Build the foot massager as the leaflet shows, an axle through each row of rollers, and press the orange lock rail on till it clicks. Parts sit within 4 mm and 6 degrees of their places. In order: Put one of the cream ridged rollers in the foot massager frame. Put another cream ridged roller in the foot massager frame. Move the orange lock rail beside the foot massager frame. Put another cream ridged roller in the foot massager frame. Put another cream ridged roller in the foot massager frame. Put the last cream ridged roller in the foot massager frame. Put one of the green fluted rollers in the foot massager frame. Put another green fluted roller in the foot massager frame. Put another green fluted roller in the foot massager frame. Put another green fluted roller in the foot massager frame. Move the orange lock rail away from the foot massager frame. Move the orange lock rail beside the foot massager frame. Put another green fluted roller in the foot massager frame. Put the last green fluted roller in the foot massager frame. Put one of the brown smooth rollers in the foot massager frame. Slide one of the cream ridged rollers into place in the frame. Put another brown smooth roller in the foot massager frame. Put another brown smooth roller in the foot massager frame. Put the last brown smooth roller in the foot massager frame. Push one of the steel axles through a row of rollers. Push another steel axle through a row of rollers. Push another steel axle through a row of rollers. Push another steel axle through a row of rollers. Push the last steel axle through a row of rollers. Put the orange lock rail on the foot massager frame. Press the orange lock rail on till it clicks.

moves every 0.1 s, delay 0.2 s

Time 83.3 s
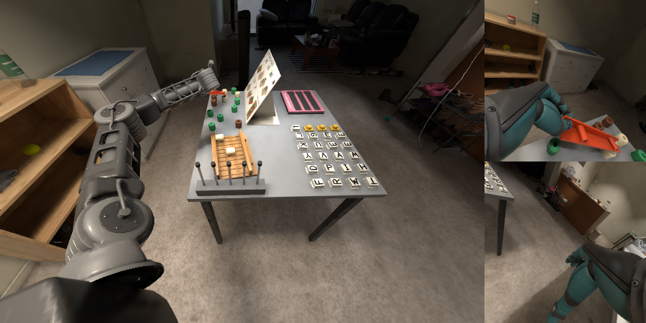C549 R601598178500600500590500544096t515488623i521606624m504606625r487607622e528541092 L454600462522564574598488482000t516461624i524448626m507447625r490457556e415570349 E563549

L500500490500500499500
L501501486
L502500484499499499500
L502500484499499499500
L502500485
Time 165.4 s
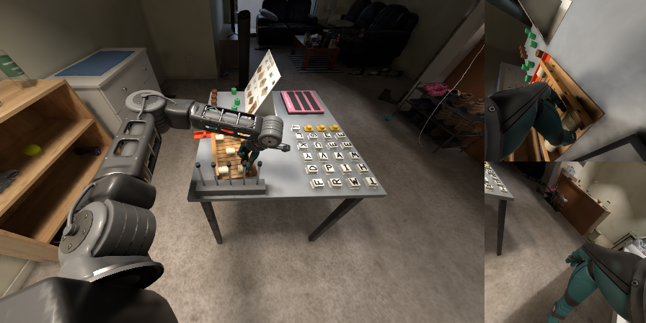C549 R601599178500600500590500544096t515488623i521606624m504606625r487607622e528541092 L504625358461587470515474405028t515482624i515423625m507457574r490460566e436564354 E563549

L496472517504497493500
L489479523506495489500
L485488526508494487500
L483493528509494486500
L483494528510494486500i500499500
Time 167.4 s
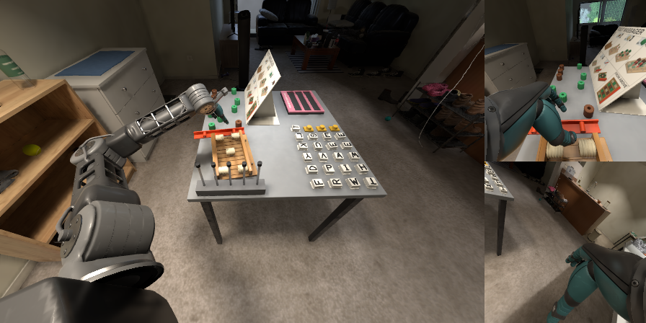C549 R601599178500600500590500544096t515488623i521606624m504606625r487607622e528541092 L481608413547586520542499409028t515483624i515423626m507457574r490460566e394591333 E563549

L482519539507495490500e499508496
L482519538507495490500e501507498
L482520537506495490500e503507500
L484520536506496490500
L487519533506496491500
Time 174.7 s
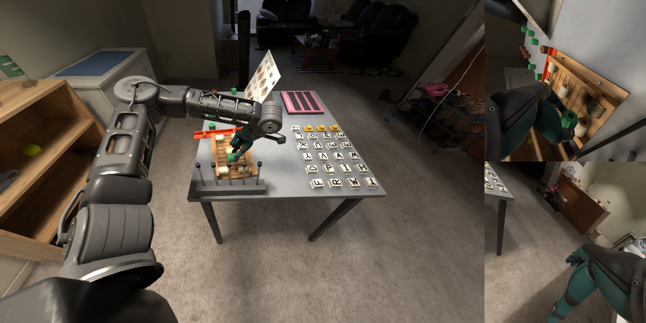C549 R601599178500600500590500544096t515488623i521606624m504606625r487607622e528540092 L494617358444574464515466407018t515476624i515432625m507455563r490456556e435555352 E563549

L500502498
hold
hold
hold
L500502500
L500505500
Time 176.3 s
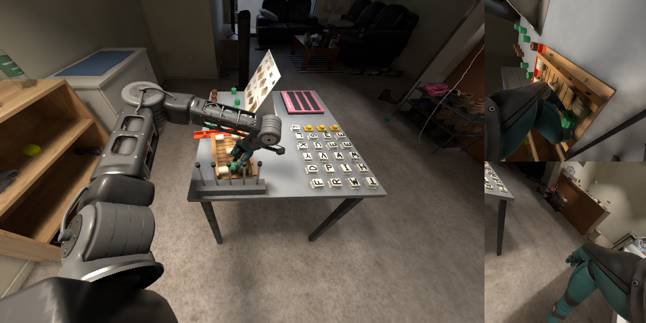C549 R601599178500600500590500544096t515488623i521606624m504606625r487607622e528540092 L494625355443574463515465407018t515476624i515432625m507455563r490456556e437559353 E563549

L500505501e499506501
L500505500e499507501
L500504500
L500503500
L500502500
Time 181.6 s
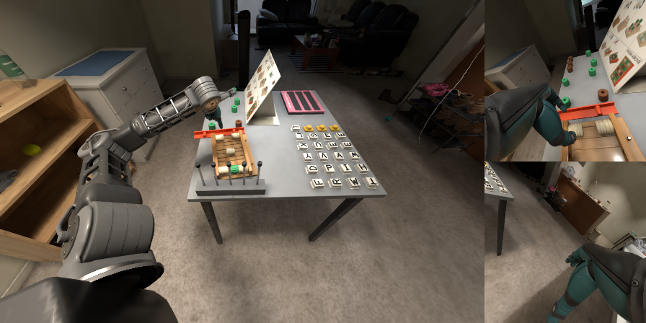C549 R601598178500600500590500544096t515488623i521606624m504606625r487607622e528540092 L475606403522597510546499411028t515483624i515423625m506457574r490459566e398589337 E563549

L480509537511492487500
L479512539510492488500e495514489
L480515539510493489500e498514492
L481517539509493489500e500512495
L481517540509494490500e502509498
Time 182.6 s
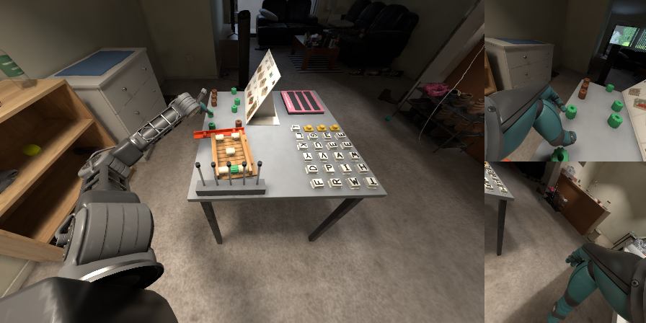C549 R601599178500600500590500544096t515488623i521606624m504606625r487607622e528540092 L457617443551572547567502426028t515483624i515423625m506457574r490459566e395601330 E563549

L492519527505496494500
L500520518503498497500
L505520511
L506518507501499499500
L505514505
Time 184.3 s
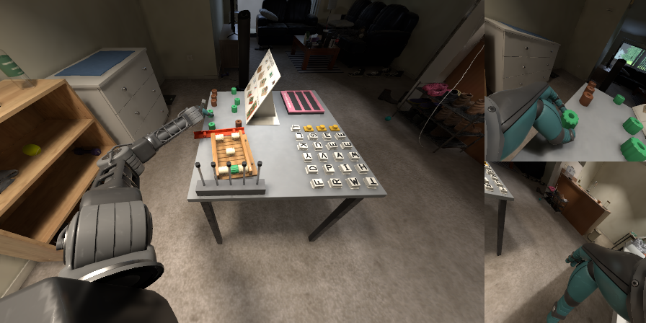C549 R601598178500600500590500544096t515488623i521606624m504606625r487607622e528540092 L455632462555558559573500432019t515477624i515430626m506457574r490459566e403601337 E563549

Lt501493498i501507498m500500498r500500499
Lt501487497i501512497m500500497r500500497
Lt501486497i501513497m500500497
Lt501486497i501513497m500500497r500500497
Lt501486497i502514497m500500497r500500497
Lm500500497
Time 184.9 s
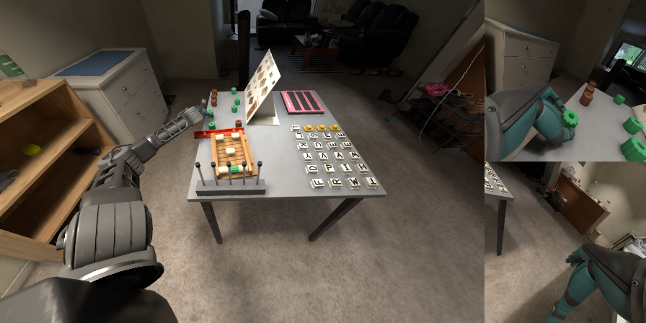C549 R601598178500600500590500544096t515488623i521606624m504606625r487607622e528540092 L455632462555558559573500432017t515476624i515431625m506457571r490459563e403601337 E563549

Lm500500497r500500497
hold
L500496499m500500497r500499497
L500489498
L500480497m500500497r500499498
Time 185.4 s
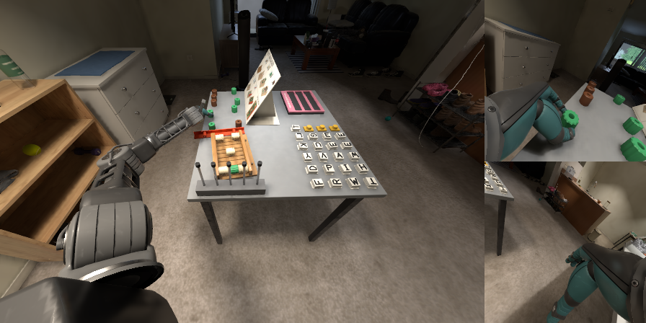C549 R601598178500600500590500544096t515488623i521606624m504606625r487607622e528540092 L455632462555558559573500432017t515476624i516432626m506457567r490459559e403601337 E563549

L500471496
L500466494499500501500m500499498r500499499
L502463492498501503500e496495499
L505467489496503506500
L510477486494505511500
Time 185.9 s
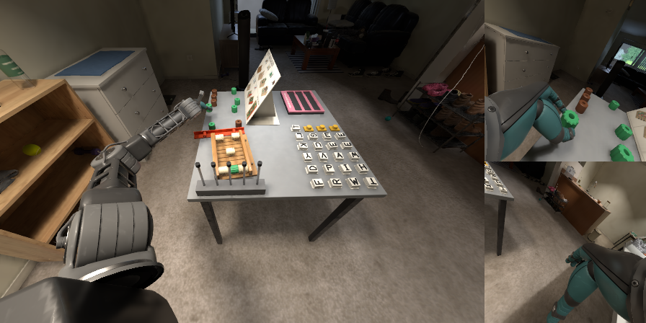C549 R601598178500600500590500544096t515488623i521606624m504606625r487607622e528540092 L455620460555559559573500432017t515476624i516432626m506456563r490458557e401599336 E563549

L513488485492506514500
L514494485491506515500
L514496484491506515500
L514496484491506515500
L514496484491506515500
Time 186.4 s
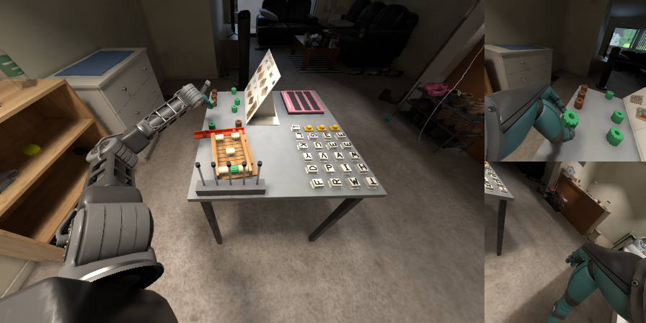C549 R601598178500600500590500544096t515488623i521606624m504606625r487607622e528540092 L460612452545576546566507425018t515476624i516432626m506456563r490457556e401594338 E563549

L514497485491506515500
L513497486491506515500
L514497486491506515500
L514497485491506515500
L514498485490506515500
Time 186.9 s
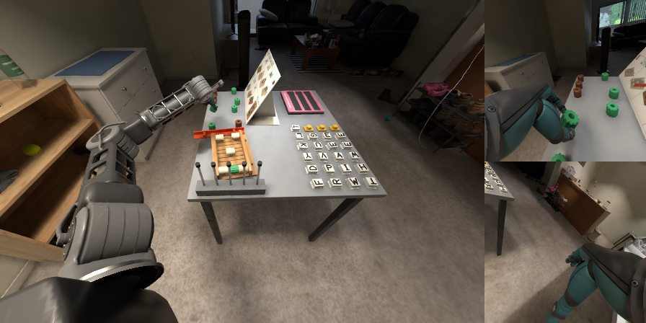C549 R601598178500600500590500544096t515488623i521606624m504606625r487607622e528540092 L466610443526592530555511417018t515476624i516432626m506456563r490457556e404586342 E563549

L514497484490506515500
L514497484491506516500
L514497484491506515500
L514498485491506515500
L514497485491506515500
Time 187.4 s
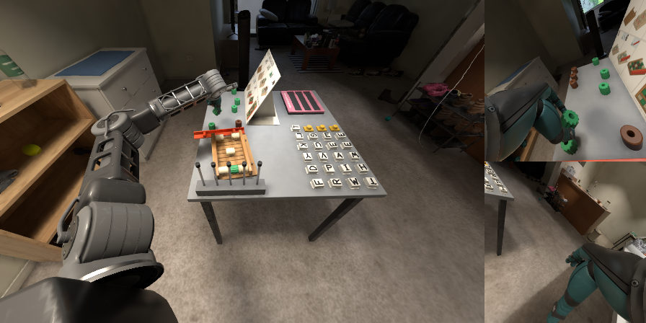C549 R601598178500600500590500544096t515488623i521606624m504606625r487607622e528540092 L472610434502599513543511410018t515476624i516432626m506456563r490457556e410577347 E563549

L514497484491506515500
L514498484491506515500
L514499484491506515500
L515499484491506515500
L515498483491506515500
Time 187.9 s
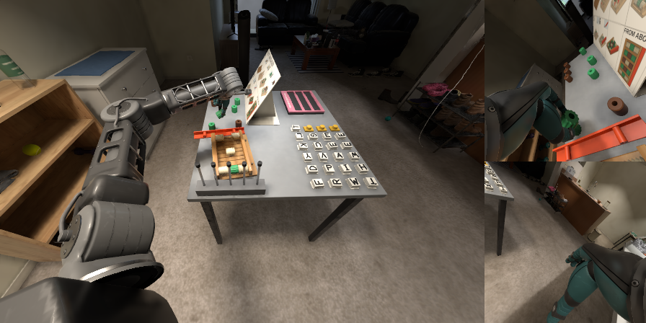C549 R601598178500600500590500544096t515488623i521606624m504606625r487607622e528540092 L478608425474596498529506405018t515476624i516432626m506456563r490457556e422568351 E563549

L515498483490506515500
L514499483491506515500
L513505482492506514500
L510514480493505511500
L507520481495503507500
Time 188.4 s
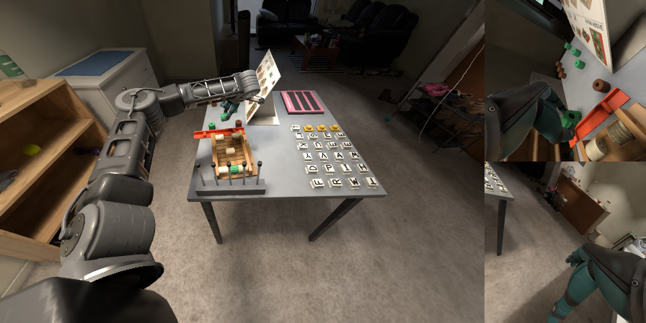C549 R601598178500600500590500544096t515488623i521606624m504606625r487607622e528540092 L484608416451586489519499402018t515476624i516432626m506456563r490457556e431563353 E563549

L503521484
L501520488499500501500
L500519490
L501514493
hold
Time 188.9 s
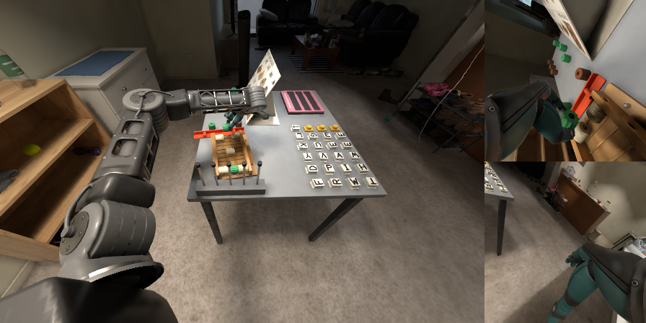C549 R600598178500600500590500544096t515488623i521606624m504606625r487607622e528540092 L486617408442581487516495401018t515476624i516432626m506456563r490457556e435563353 E563549

hold
hold
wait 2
L500501500
L499503500
L499505500
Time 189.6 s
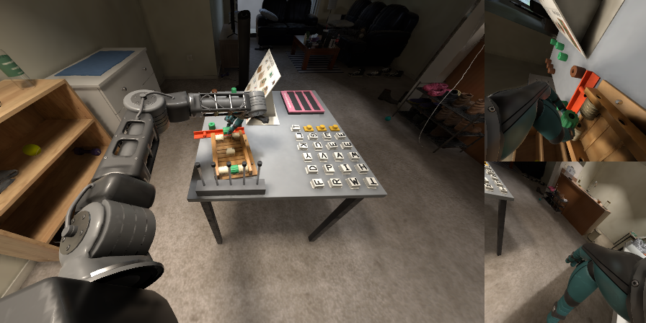C549 R601598178500600500590500544096t515488623i521606624m504606625r487607622e528540092 L486620407443581486516494401018t515476624i516432626m506456563r490457556e435564354 E563549

L499506499
L500506499
L500506500
L500506500t503486497i501513496m500499500r500499499
L500506499
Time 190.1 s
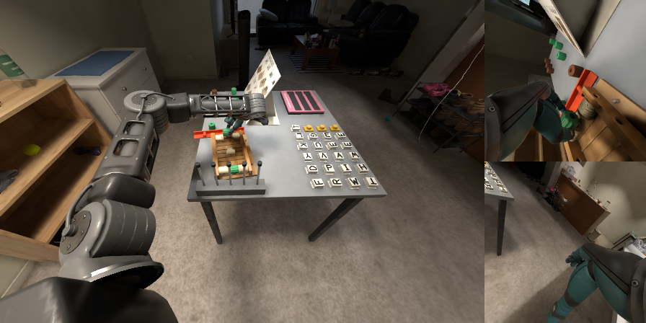C549 R601598178500600500590500544096t515488623i521606624m504606625r487607622e528540092 L486622407443581486516494401017t515476624i516432626m506456563r490457556e435565354 E563549

L500506499
L500506499
L499506500
L499507500t500487497
L500500500
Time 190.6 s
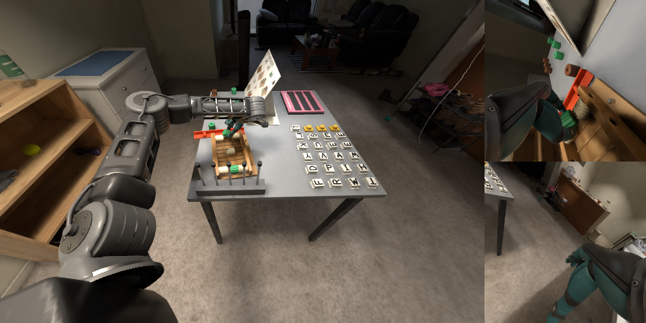C549 R601598178500600500590500544096t515488623i521606624m504606625r487607622e528540092 L486625406443581486516494401016t517475624i515433625m506455563r490456555e435565354 E563549

hold
L499499499
hold
hold
hold
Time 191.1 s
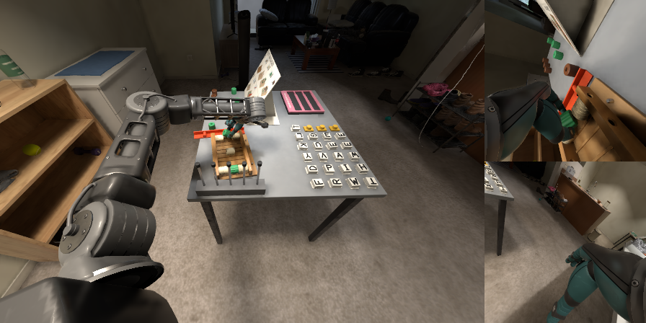C549 R601598178500600500590500544096t515488623i521606624m504606625r487607622e528540092 L486625406443581486516494401016t516475624i515433625m506455563r490456555e435565354 E563549

L500494500
L500488500501500498500
L499486499502500495500
L499488498502500492500
L498491497502500490500
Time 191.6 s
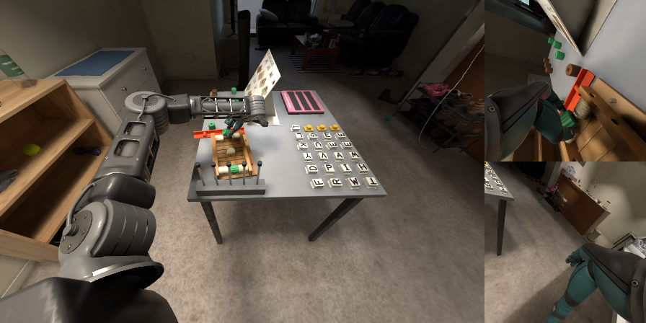C549 R601598178500600500590500544096t515488623i521606624m504606625r487607622e528540092 L486623406443581487516495401016t516475624i515433625m506455563r490456555e434565354 E563549

L499491497503500489500
L499491497503499490500
L499492497502499490500
L501493496502500489500t500487497
L503496494503500489500
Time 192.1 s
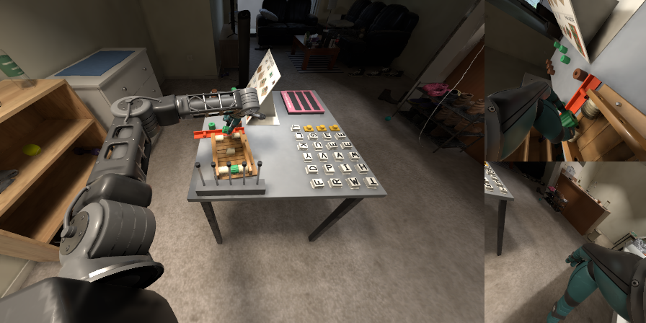C549 R601598178500600500590500544096t515488623i521606624m504606625r487607622e528540092 L486618405458590490515496401016t516475624i515433625m506455563r490456555e425568352 E563549

L506498492503500488500
L508500490503499487500
L510501489503499487500
L510501489503499487500
L510502489503500487500
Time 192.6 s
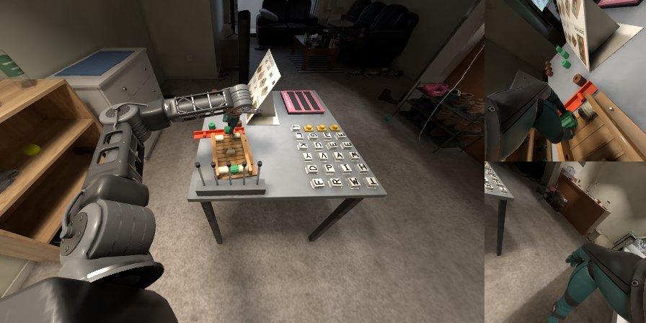C549 R601598178500600500590500544096t515488623i521606624m504606625r487607622e528540092 L489616401480598495515498401016t515475624i515433625m506455563r490456555e416572349 E563549

L510502489503500487500
L509503489503500488500
L509504491503500489500
L506507494502500492500
L503510497
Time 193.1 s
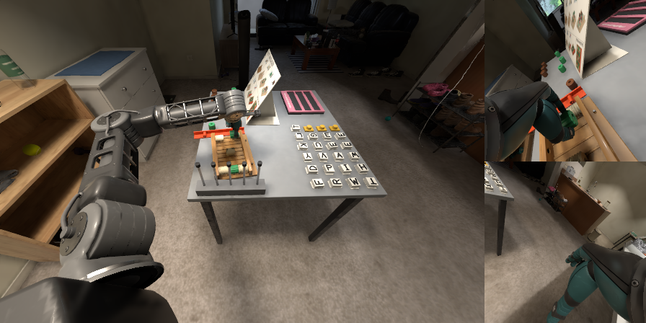C549 R601598178500600500590500544096t515488623i521606624m504606625r487607622e528540092 L495618396502600500515500401016t515475624i515433625m506455563r490456555e409576346 E563549

L501508499
hold
hold
hold
L499502500
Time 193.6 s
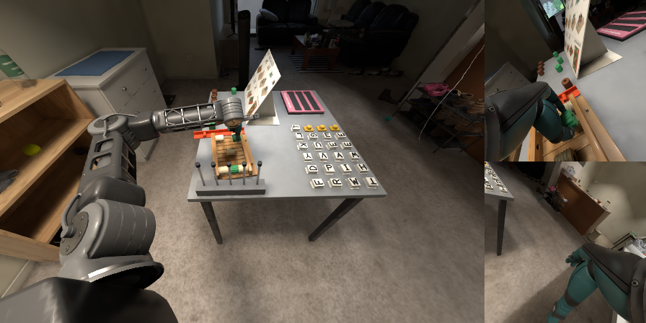C549 R601598178500600500590500544096t515488623i521606624m504606625r487607622e528540092 L497621395507600501515500401016t515475624i515433625m506455563r490456555e408577346 E563549

L500504500
L500506500
L500506501
L499506501
L499505500
L500506500
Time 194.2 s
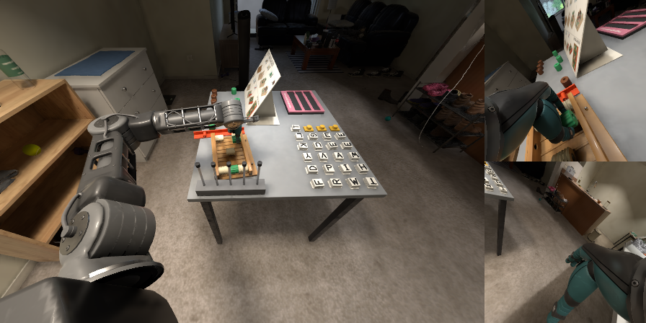C549 R601598178500600500590500544096t515488623i521606624m504606625r487607622e528540092 L496623395507600501515500401016t515475624i515433625m506455563r490456555e408577346 E563549

L500506500
L500506500
L500506500
L500506500
L500505500
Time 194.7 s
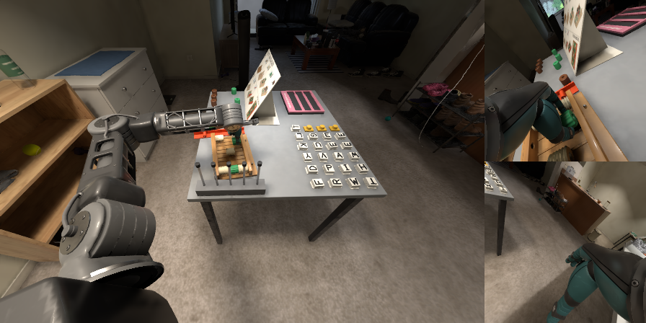C549 R601598178500600500590500544096t515488623i521606624m504606625r487607622e528540092 L496626395507600501516500401016t515475624i515433625m506455563r490456555e408577346 E563549

L500504500
L500504500e500504499
L500504500
L500503500
L500503500
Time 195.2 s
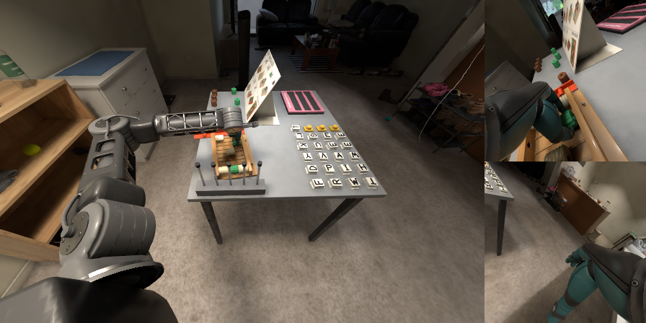C549 R601598178500600500590500544096t515488623i521606624m504606625r487607622e528540092 L496629395507600501515500401016t515475624i515433625m506455563r490456555e408578345 E563549

L501502500
hold
L502501500
hold
L502500501
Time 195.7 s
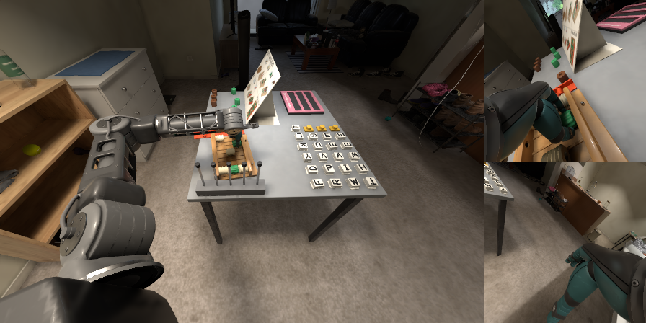C549 R601599178500600500590500544096t515488623i521606624m504606625r487607622e528540092 L497630395507600501516500401016t515475624i515433625m506455563r490456555e408578346 E563549

hold
hold
hold
Lt500490498i501508499
Lt500497499i500503499
Lt500501500i500499500
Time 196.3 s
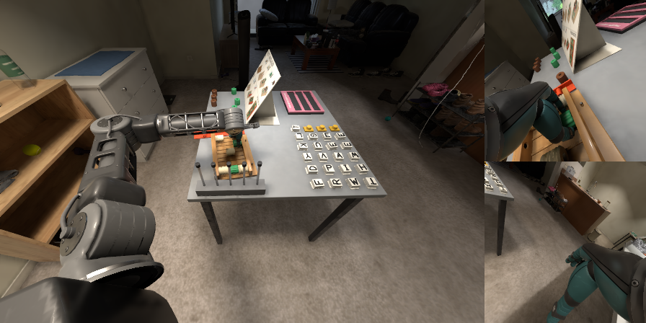C549 R601599178500600500590500544096t515488623i521606624m504606625r487607622e528540092 L497630395507600501515500401016t515475624i515433625m506455563r490456555e409578346 E563549

Lt500503500i500498500
hold
Li500499500
hold
Lt500501500i500499500m500501503r500501502
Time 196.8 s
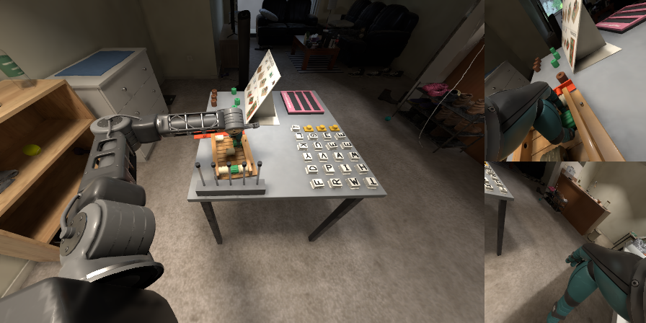C549 R601599178500600500590500544096t515488623i521606624m504606625r487607622e528540092 L497630395507600501515500401020t515477624i515431625m506455563r490456555e409578346 E563549

Li500498500m500501506r500501505
Li500498500m500502508r500501506
Li500498500m500501507r500501505
L500499500m500500505r500501505
L500494500r500502504
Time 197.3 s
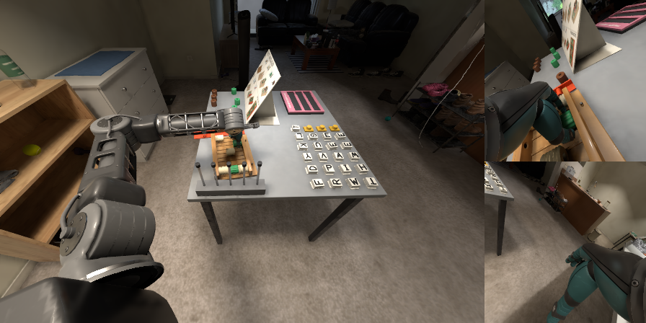C549 R601599178500600500590500544096t515488623i521606624m504606625r487607622e528540092 L497630395507600501515500401021t514478624i515429625m506456569r490458560e409578346 E563549

L500487499
L499479500m500500501r500501502
L499474502t501501500
L498469507501498498500
L497467514503496495500t500502500i500499500
